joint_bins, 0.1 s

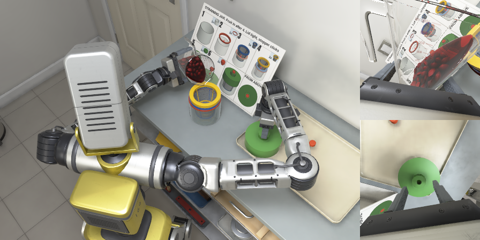R joints -46 98 49 108 96 -91 -64, 372 -414 113, 0 0 -100, -100 3 0, 64. L joints 44 8 -47 93 15 -35 138, 589 -91 171, 76 -64 -11, -35 -26 -90, 100. Torso joints 423. Base. Camera -415 -371 1229, 55 20 -81, 24 -97 -7

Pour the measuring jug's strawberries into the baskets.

128 128 128 128 128 128 128 149 128 128 128 128 127 129 127 197 128 128 128 128
